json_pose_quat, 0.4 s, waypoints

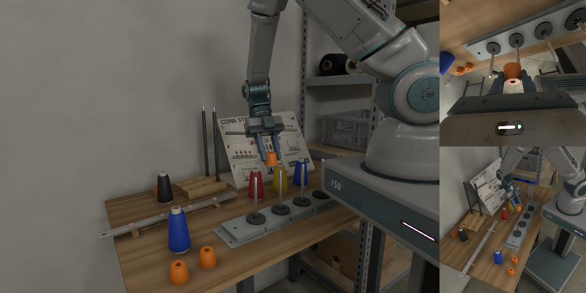R 258 -248 187, -3 50 -86, -100 -5 0, 36. Base. Camera 534 410 392, -18 -96 -23, -98 20 -5
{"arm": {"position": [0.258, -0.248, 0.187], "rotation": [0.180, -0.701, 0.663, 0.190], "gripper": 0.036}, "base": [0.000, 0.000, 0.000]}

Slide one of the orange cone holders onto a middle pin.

{"arm": {"position": [0.242, -0.250, 0.184], "rotation": [0.178, -0.701, 0.663, 0.192], "gripper": 0.026}}
